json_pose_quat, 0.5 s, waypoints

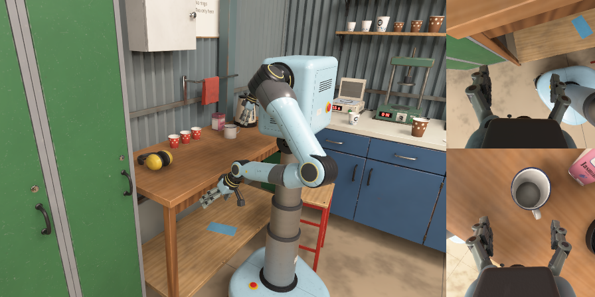R 530 -414 912, 26 23 -94, 65 -76 0, 103. L 207 291 778, 56 2 -83, -22 -96 -18, 104. Camera -463 1165 1449, 54 -76 -36, -81 -59 2
{"right": {"position": [0.530, -0.414, 0.912], "rotation": [0.062, -0.923, -0.342, -0.167], "gripper": 0.103}, "left": {"position": [0.207, 0.291, 0.778], "rotation": [0.054, -0.947, 0.133, -0.288], "gripper": 0.104}}

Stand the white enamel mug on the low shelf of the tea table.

{"right": {"position": [0.585, -0.398, 0.897], "rotation": [0.059, -0.923, -0.342, -0.167]}, "left": {"position": [0.207, 0.291, 0.777]}}
